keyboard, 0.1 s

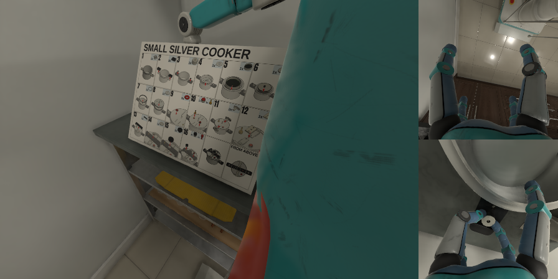R -65 198 642, 1 100 0, -77 1 -63, 16, tips 0 -14 123, 79 0 120, 0 16 123, -80 0 120. L -343 123 -232, 0 100 0, 87 0 50, 126, tips 0 73 123, 73 0 123, 0 -73 123, -73 0 123. Base. Head -60 38. Camera 291, 0 62 79, 100 0 0

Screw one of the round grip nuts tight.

R> x14 thumb 0 -18 10 index 2 0 -1 middle 0 20 12 ring -1 0 0
